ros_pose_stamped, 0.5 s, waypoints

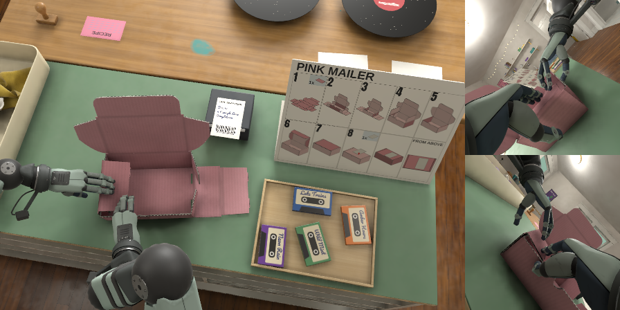R 482 -6 60, 42 8 -91, 89 18 42, 33, tips 17 41 99, 18 84 106, 4 89 105, -11 90 102. L 545 76 72, 2 -42 -91, -4 90 -42, 70, tips 11 -4 105, 16 -87 105, 4 -86 107, -11 -90 102. Base. Camera 224 -263 1100, 38 0 -92, 1 -100 1
right_pose: {position: {x: 0.4820, y: -0.0059, z: 0.0602}, orientation: {x: 0.618, y: 0.755, z: 0.168, w: 0.138}}
right_gripper: {position: 0.0328}
right_thumb: {thumb_x: 0.0168, thumb_y: 0.0412, thumb_z: 0.0986}
right_index: {index_x: 0.0178, index_y: 0.0836, index_z: 0.1059}
right_middle: {middle_x: 0.0035, middle_y: 0.0895, middle_z: 0.1053}
right_ring: {ring_x: -0.0109, ring_y: 0.0896, ring_z: 0.1023}
left_pose: {position: {x: 0.5448, y: 0.0755, z: 0.0721}, orientation: {x: -0.024, y: 0.976, z: -0.217, w: 0.003}}
left_gripper: {position: 0.0702}
left_thumb: {thumb_x: 0.0107, thumb_y: -0.0039, thumb_z: 0.1045}
left_index: {index_x: 0.0163, index_y: -0.0874, index_z: 0.1047}
left_middle: {middle_x: 0.0039, middle_y: -0.0861, middle_z: 0.1072}
left_ring: {ring_x: -0.0106, ring_y: -0.0899, ring_z: 0.1023}
base: {forward: 0.0000, left: 0.0000, turn_left: 0.000}

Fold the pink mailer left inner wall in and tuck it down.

right_pose: {position: {x: 0.4812, y: -0.0055, z: 0.0590}, orientation: {x: 0.618, y: 0.756, z: 0.167, w: 0.137}}
right_gripper: {position: 0.0395}
right_thumb: {thumb_x: 0.0161, thumb_y: 0.0407, thumb_z: 0.1011}
right_index: {index_x: 0.0170, index_y: 0.0979, index_z: 0.1004}
right_middle: {middle_x: 0.0036, middle_y: 0.0892, middle_z: 0.1050}
right_ring: {ring_x: -0.0110, ring_y: 0.0897, ring_z: 0.1023}
left_pose: {position: {x: 0.5475, y: 0.0911, z: 0.0786}, orientation: {x: -0.128, y: 0.951, z: -0.273, w: -0.065}}
left_gripper: {position: 0.0698}
left_thumb: {thumb_x: 0.0104, thumb_y: -0.0035, thumb_z: 0.1044}
left_index: {index_x: 0.0164, index_y: -0.0872, index_z: 0.1048}
left_middle: {middle_x: 0.0040, middle_y: -0.0862, middle_z: 0.1073}
left_ring: {ring_x: -0.0105, ring_y: -0.0898, ring_z: 0.1024}
base: {forward: -0.0001, left: 0.0000, turn_left: 0.000}
